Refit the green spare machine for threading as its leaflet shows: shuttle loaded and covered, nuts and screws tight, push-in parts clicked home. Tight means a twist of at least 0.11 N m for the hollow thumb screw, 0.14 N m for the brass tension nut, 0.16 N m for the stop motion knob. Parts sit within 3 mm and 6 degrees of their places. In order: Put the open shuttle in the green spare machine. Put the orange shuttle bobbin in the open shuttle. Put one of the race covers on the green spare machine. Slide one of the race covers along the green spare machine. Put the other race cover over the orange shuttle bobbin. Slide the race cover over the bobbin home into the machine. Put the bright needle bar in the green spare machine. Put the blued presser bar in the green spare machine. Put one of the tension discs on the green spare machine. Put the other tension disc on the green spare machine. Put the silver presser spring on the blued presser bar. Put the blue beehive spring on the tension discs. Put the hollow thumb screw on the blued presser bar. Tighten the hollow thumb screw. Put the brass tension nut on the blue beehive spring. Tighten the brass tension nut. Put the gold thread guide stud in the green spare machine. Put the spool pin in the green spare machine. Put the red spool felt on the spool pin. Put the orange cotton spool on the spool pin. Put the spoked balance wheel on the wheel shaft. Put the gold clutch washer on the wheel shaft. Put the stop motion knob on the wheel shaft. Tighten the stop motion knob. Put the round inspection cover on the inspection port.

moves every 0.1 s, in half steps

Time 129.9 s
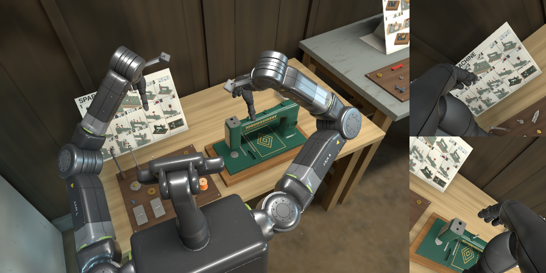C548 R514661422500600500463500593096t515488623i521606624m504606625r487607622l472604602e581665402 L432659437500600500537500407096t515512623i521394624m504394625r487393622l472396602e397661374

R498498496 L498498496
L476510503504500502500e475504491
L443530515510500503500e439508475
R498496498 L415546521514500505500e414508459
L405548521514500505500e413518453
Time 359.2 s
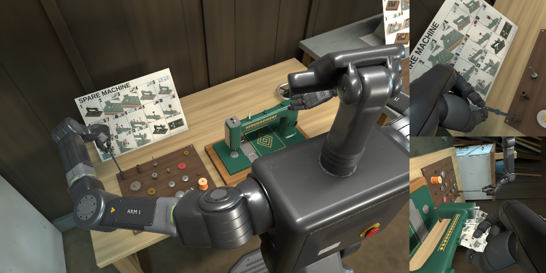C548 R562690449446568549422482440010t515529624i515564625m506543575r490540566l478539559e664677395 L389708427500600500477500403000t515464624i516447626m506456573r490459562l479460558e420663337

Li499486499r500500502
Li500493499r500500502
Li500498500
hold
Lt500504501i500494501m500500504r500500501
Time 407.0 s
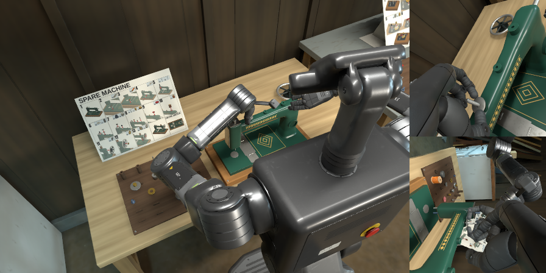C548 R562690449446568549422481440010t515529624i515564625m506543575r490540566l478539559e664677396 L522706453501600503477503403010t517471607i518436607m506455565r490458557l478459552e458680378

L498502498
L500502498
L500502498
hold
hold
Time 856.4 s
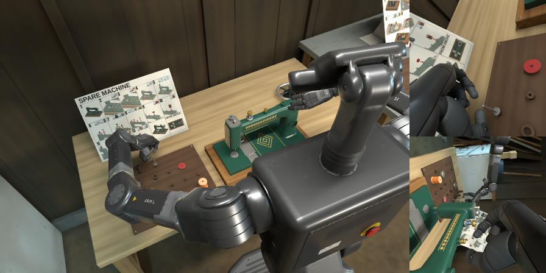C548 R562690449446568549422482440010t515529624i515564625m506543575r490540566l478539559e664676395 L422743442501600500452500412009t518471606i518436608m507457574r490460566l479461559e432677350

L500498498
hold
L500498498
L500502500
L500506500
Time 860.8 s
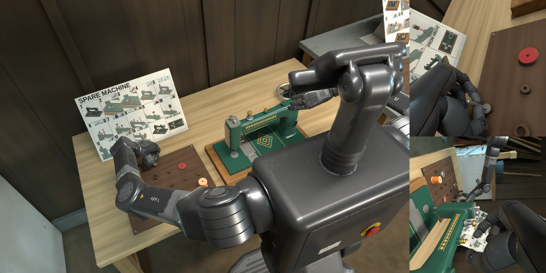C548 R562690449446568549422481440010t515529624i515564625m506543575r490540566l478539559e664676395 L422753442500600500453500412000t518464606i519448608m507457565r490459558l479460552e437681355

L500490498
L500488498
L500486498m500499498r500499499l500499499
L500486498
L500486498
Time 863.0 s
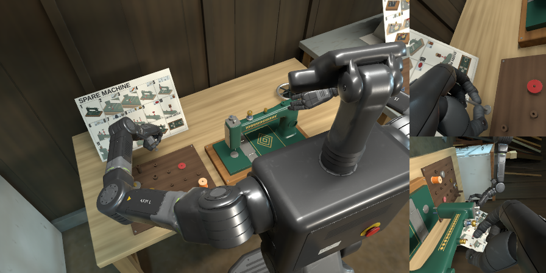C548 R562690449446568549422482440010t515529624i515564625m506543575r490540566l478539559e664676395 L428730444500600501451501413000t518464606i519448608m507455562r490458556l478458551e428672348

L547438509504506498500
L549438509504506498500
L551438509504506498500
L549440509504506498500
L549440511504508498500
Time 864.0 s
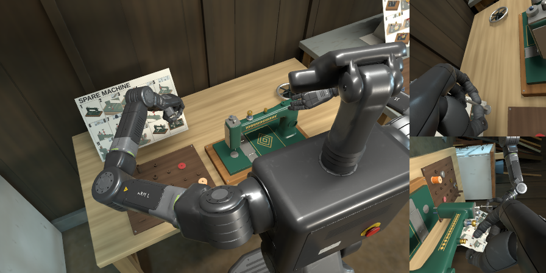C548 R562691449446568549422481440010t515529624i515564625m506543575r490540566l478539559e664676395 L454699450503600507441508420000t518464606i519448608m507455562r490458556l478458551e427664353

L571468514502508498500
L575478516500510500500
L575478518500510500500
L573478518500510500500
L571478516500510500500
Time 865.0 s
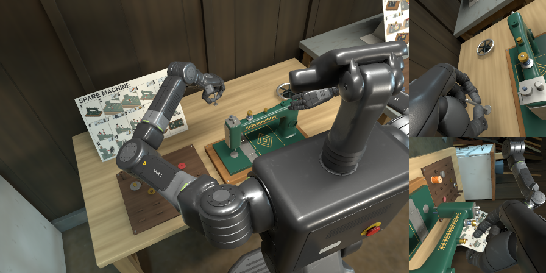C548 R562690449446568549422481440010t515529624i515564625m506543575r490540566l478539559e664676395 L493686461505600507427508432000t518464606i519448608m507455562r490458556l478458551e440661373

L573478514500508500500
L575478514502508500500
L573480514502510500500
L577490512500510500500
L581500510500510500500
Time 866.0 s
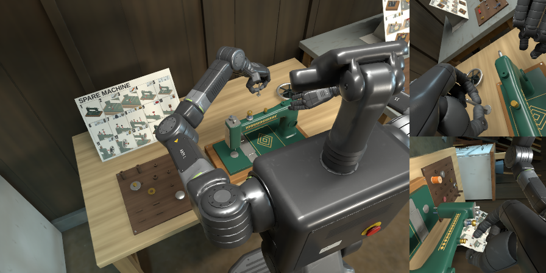C548 R562690449446568549422481440010t515529624i515564625m506543575r490540566l478539559e664676395 L535685467506600506417508445000t518464606i519448608m507455562r490458556l478458551e464658391

L579506508500510500500e560488527
L580508506500510498500e555476525
L576508506502508498500e551468523
L556512503502506500500e539470516
L530518500e518482507
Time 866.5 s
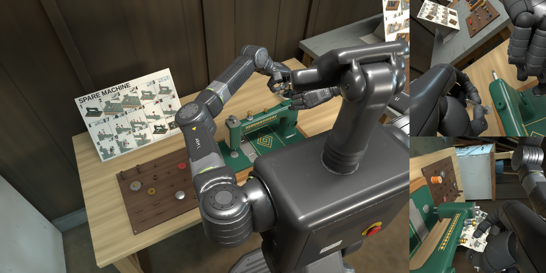C548 R562690449446568549422481440010t515529624i515564625m506543575r490540566l478539559e664676395 L553688470506600505413508451000t518464606i519448608m507455562r490458556l478458551e478652397

L516518499e510486505
L516520497e510488505
L518518497e514486505
L518518497e514488503
L512510497e510492503
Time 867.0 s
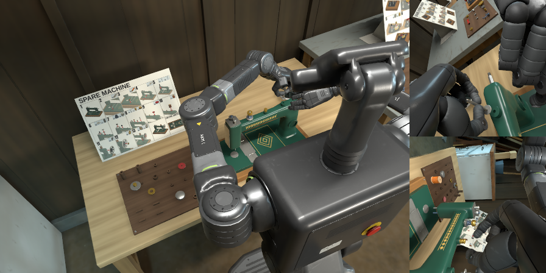C548 R562690449446568549422481440010t515529624i515564625m506543575r490540566l478539559e664676395 L557693470506600505413508451000t518464606i519448608m507455562r490458556l478458551e480649398

hold
hold
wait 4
L498498496
hold
L498498496
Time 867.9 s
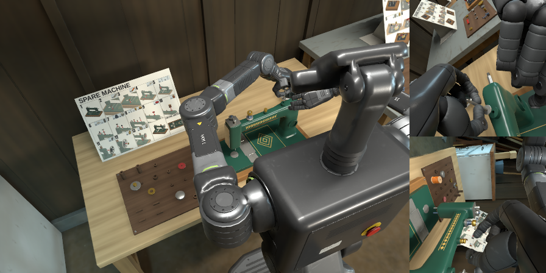C548 R562691449446568549422481440010t515529624i515564625m506543575r490540566l478539559e664677395 L558694470506600505413508451000t518464606i519448608m507455562r490458556l478458551e480648398

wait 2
L500500498
L500504498
L500506498
L500506498
L500504498
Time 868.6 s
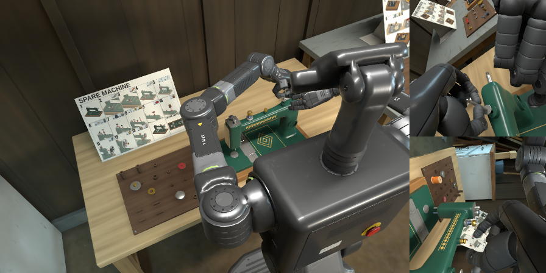C548 R562691449446568549422481440010t515529624i515564625m506543575r490540566l478539559e664677395 L558695470506600505413508451000t518464606i519448608m507455562r490458556l478458551e481649398

L500504496
L500502496
hold
L498498498
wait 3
L498500496
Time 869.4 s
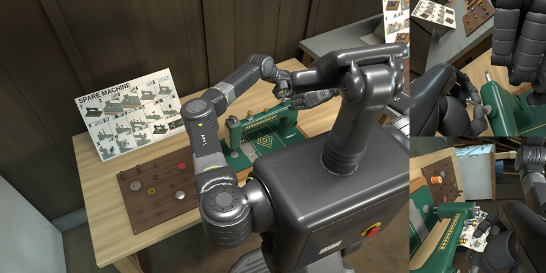C548 R562691449446568549422481440010t515529624i515564625m506543575r490540566l478539559e664677395 L558696470506600505413508451000t518464606i519448608m507455562r490458556l478458551e481650398

hold
L498502496
hold
L500502498
L500502498
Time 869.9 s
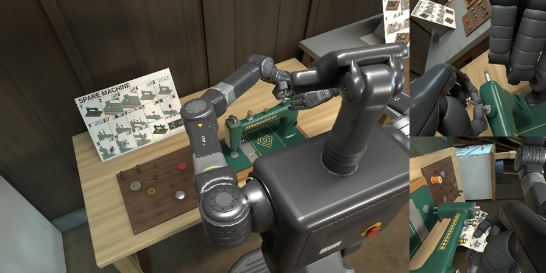C548 R562690449446568549422481440010t515529624i515564625m506543575r490540566l478539559e664677395 L558697470506600505413508451000t518464606i519448608m507455562r490458556l478458551e481650398

hold
L498502496
L498504496
L498504498
L498496498
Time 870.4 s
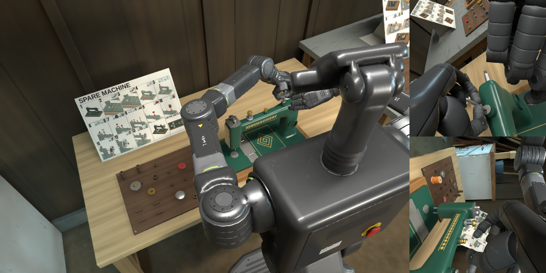C548 R562690449446568549422481440010t515529624i515564625m506543575r490540566l478539559e664677395 L558698470506600505413508451000t518463606i520448608m507455562r490458556l478458551e481651398

hold
hold
Lt502495498r500499500
hold
hold
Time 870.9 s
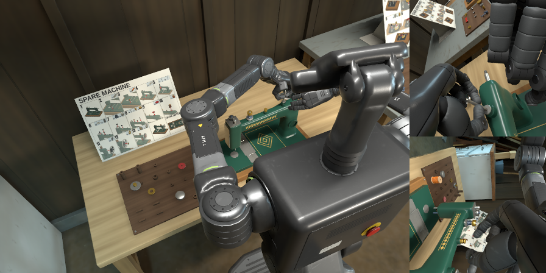C548 R562691449446568549422481440010t515529624i515564625m506543575r490540566l478539559e664677395 L558697470506600505413508451000t518464606i519448608m507455562r490457556l478458551e481651398

Lt502493497i501506497m500500501
Lt501491495i501508495
hold
L498500498t501490495i500509494
Lt501492497
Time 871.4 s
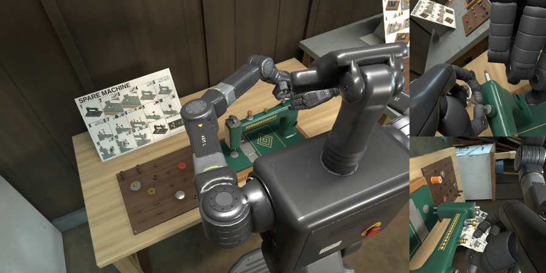C548 R562690449446568549422481440010t515529624i515564625m506543575r490540566l478539559e664677395 L558697470506600505413508451000t519463606i523449608m507455563r490457556l478458551e481651398

L500502496t501495498i497506496m500500499
Lt502494498
L498504496t503493497i500507496
L498506498t503492496
L498506498t502491496i502509495
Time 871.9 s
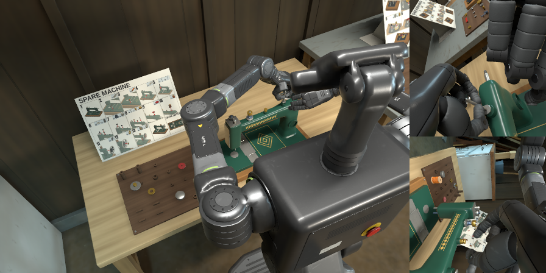C548 R562690449446568549422481440010t515529624i515564625m506543575r490540566l478539559e664677395 L558698470506600505413508451000t519463606i520448608m507455562r490457556l478458551e481651398

L498508498i501509494
L498498498
hold
hold
hold
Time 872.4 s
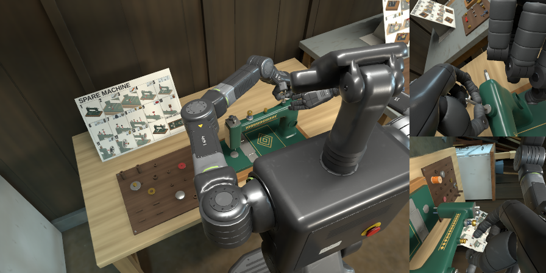C548 R562691449446568549422481440010t515529624i515564625m506543575r490540566l478539559e664677395 L558698470506600505413508451000t519463606i520448608m507455562r490457556l478458551e481651398

hold
hold
Lt501489495i501511493m500500501
Lt502486492i502514490
Lt502485492
L498500496i503515489
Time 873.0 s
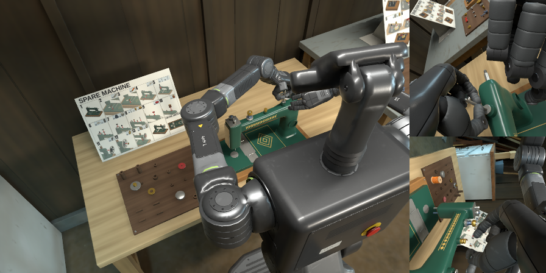C548 R562690449446568549422481440010t515529624i515564625m506543575r490540566l478539559e664677395 L558698470506600505413508451000t519463606i519448608m507455563r490457556l478458551e481651398

hold
L498502496
hold
L498504496
L498506496
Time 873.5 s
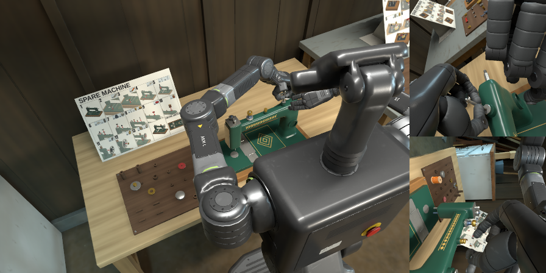C548 R562690449446568549422481440010t515529624i515564625m506543575r490540566l478539559e664677395 L558698470507600505413508451000t519463606i519448608m507455563r490457556l478458551e481651398

hold
L498508498
L498510498
L498510498
L498512498
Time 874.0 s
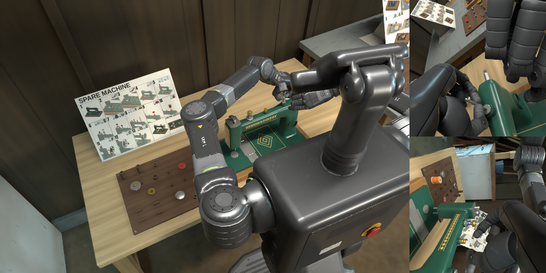C548 R562690449446568549422481440010t515529624i515564625m506543575r490540566l478539559e664677395 L558698470507600506413509451000t519463606i519448608m507455563r490457556l478458551e481651398

hold
hold
hold
hold
hold
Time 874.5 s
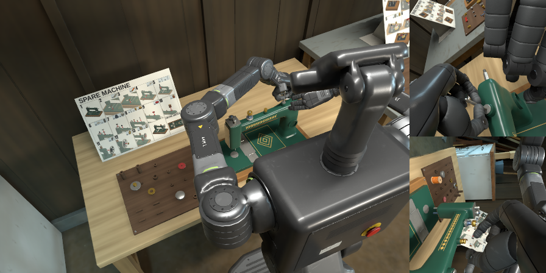C548 R562690449446568549422481440010t515529624i515564625m506543575r490540566l478539559e664677395 L558699470507600505413508451000t519463606i519448608m507455563r490457556l478458551e481652398

L498508496
hold
L498510496
L498510498
L498510498
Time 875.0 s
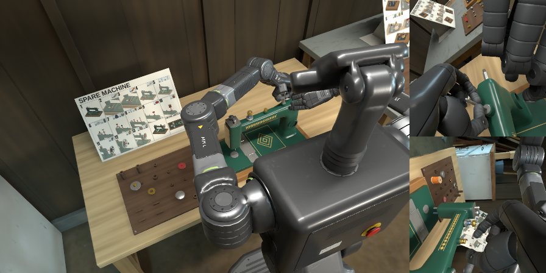C548 R562690449446568549422481440010t515529624i515564625m506543575r490540566l478539559e664677395 L558699470507600506413508451000t519463606i519448608m507455563r490457556l478458551e481652398

L498510498
L498512498
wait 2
L498510498t501487494i503514491
L498508498t501488494i503513491
L498506498t501489495i503512492
L498502498
Lt501490496i503511493
L498498498
L498496498t501491496
L498494498
hold
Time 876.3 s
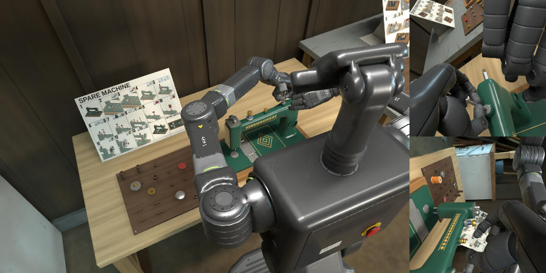C548 R562691449446568549422481440010t515529624i515564625m506543575r490540566l478539559e664677395 L558699470506600505413508451000t519463606i519448608m507455563r490457556l478458551e481652398

Li502510493
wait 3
Lt500493497i501508495
Lt500498499i500503498
Lt500501500i500499500
Lt500501500
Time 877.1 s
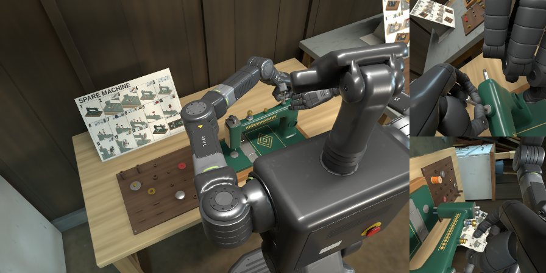C548 R562690449446568549422481440010t515529624i515564625m506543575r490540566l478539559e664677395 L558699470506600505413508451000t519464607i520447609m507455563r490457556l478458551e481652398

Lt500502500i500498500
Lt500503500i500498500
Lt500506501i499493499m500501502r500501501l500501501
Lt499508500i499488499m500501505r500500503
Lt499505499i499491499m500502507r500502506l501502505
Lt499501499i499495500m500501507r500501504l501501503
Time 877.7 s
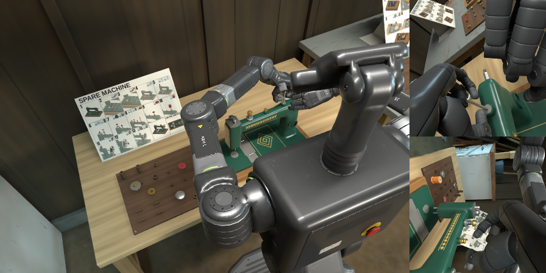C548 R562690449446568549422481440010t515529624i515564625m506543575r490540566l478539559e664677395 L557699470506600505413508451011t518472607i519436608m507456568r490458559l478460553e481652398

Lt499499500i499499500m499500506r500503504l500501503
Lr500502504l500501504
hold
Lm500500501l501500504
Lr500499501
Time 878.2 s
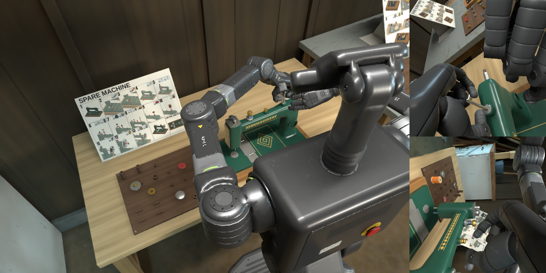C548 R562691449446568549422481440010t515529624i515564625m506543575r490540566l478539559e664677395 L558699470506600505413508451010t517471607i518435608m506457574r490461565l479461559e481652398

L500494496t500503500i500497500r500499501
L500474496t499508500i499492500
L498452498t498510501i498490500
L498438498t498509501e498456504
L492440496500498500500t499505500e494448504
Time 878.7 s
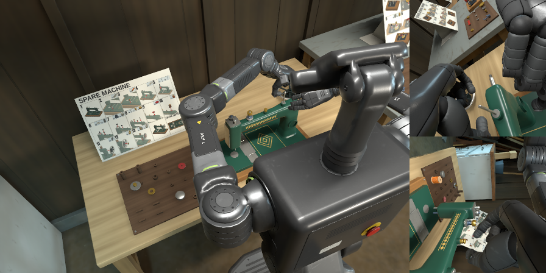C548 R562690449446568549422481440010t515529624i515564625m506543575r490540566l478539559e664677395 L558689470506600505413508451026t516481607i516425608m506457574r490460566l479461560e480647398

L460456492498494502500e468458496
L423478488496488502500e441482487
L401488489494484504500e431494480
L397488492494482504500
L401490491494484504500
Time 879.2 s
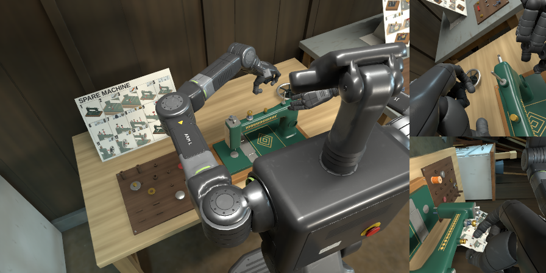C548 R562690449446568549422481440010t515529624i515564625m506543575r490540566l478539559e663677395 L537684468503600502420504440027t516483607i516424608m506457574r490460566l479461560e466641395

L405494487494484506500
L407504479496486504500
L406512473498486502500e432500462
L406518473498486500500e431502454
L406518473500486500500e437504455
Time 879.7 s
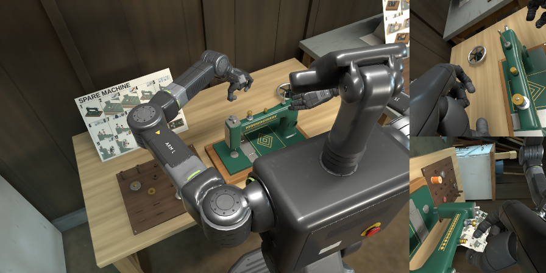C548 R562690449446568549422481440010t515529624i515564625m506543575r490540566l478539559e664677395 L512687463501600500428501430027t516483607i516424608m506457574r490460566l479461560e449641385

L408518473500488500500e441510451
L408520471500488500500e443512449
L408514471500486500500e447508447
L406522469498486500500e451510447
L406520471500486500500e455508446
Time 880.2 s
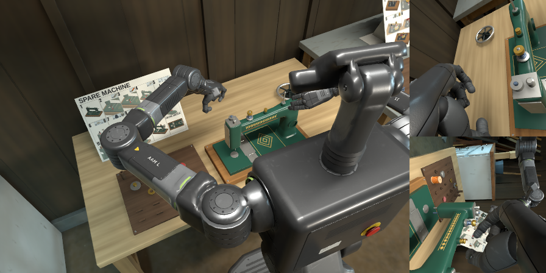C548 R562691449446568549422481440010t515529624i515564625m506543575r490540566l478539559e664676395 L488692456501600500437501422027t516483607i516424608m506457574r490460566l479461560e434643371

L410528471500488500500
L424546472500490500500
L440568473500492500500
L451582475500494500500
L451582475500494500500
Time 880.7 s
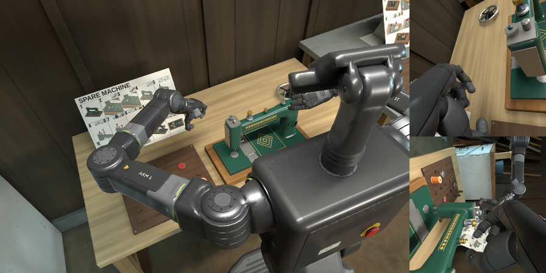C548 R562690449446568549422481440010t515529624i515564625m506543575r490540566l478539559e664677395 L471708449501600500444501417027t516483607i516424608m506457574r490460566l479461560e426650359

L448580473500494500500e488528469
L448578473500494500500
L448578473500494500500
L452582473500494500500
L452580473500494500500
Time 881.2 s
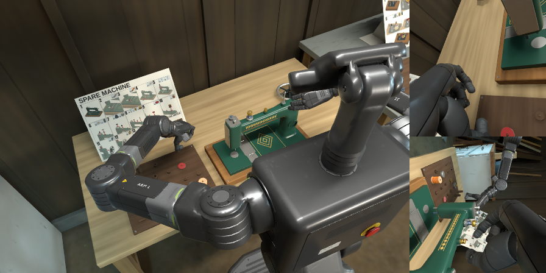C548 R562690449446568549422481440010t515529624i515564625m506543575r490540566l478539559e664676395 L458730443501600500448500415027t516483607i516424608m506457574r490460566l479461560e424659351

L454580472
L465578480500496502500
L481578487e512532501
L494580492e516536507
L496576492e518538507
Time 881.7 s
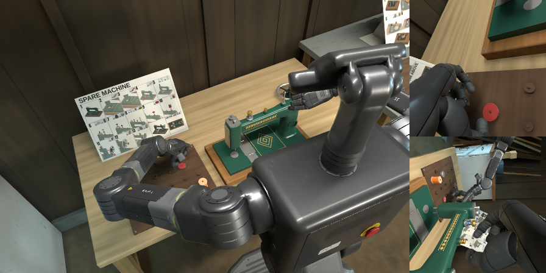C548 R562691449446568549422482440010t515529624i515564625m506543575r490540566l478539559e664677395 L452751439500600500450500413027t516483607i516424608m506457574r490460566l479461560e426668349

L498548494
L498514498502500500500
hold
L500498498
hold
L496506500
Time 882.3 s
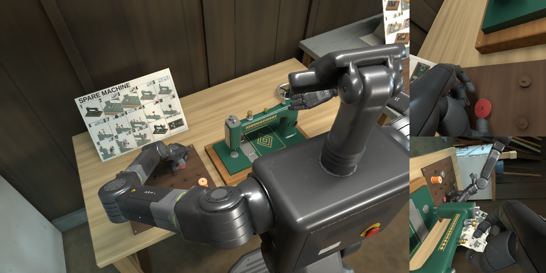C548 R562690449446568549422482440010t515529624i515564625m506543575r490540566l478539559e664677395 L452755438500600500450500414027t516483607i516424608m506457574r490460566l479461560e428672349

L494512502
L496514502
L498512500
L500510500
L500508500
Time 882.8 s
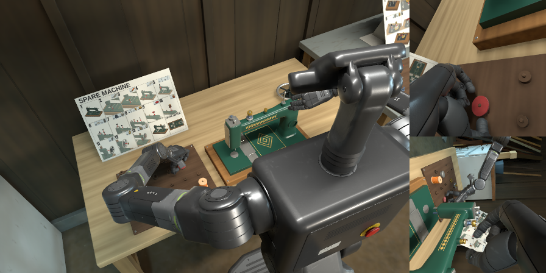C548 R562690449446568549422481440010t515529624i515564625m506543575r490540566l478539559e664677395 L451759439501600500450500413027t516483607i516424608m506457574r490460566l479461560e430674350

hold
L500502498
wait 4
L500498500
hold
hold
hold
L500500498t501497500i501503500
Lt501494500i501505500
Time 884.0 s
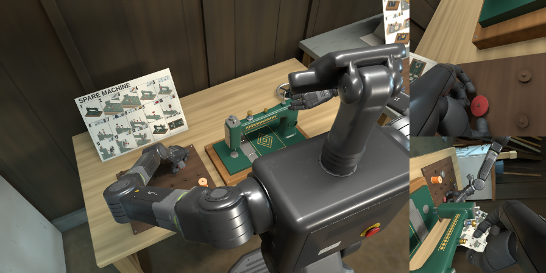C548 R562690449446568549422481440010t515529624i515564625m506543575r490540566l478539559e664677395 L451759439500600500450500414026t516482607i516425608m506457574r490460566l479461560e430675351

Li501505500
Li500505500
Li500505500
Li500505500
Lt500504500i501505500
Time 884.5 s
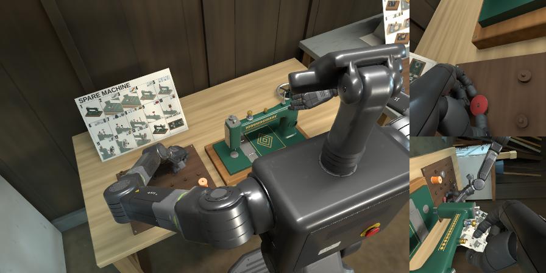C548 R562690449446568549422481440010t515529624i515564625m506543575r490540566l478539559e664677395 L451759439500600500450500413017t517476607i517432608m506457574r490460566l479461560e430675351

Li501505500
Lt500498499i500501499l500500499
Lt500494499i500503498m500500498r500500498l500500498
Lm500500497r500500497l500500497
Lt501495499i501504499m500500497
